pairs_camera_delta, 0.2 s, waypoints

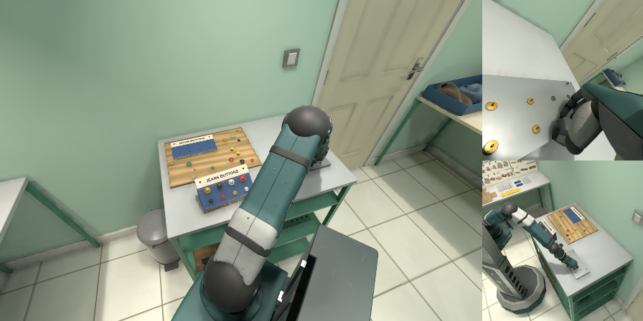R 329 26 998, 0 70 72, 55 -60 58, 0, tips 17 35 106, 19 56 108, 7 44 67. Base. Head -60 46. Camera 748, 0 -70 -72

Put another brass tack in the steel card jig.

position x=+0 y=+0 z=+1 grip=+3 thumb thumb_x=+0 thumb_y=-1 thumb_z=+0 index index_x=+0 index_y=+3 index_z=+0 middle middle_x=+0 middle_y=+0 middle_z=+0 | base forward=+0 left=+0 turn_left=+0.0
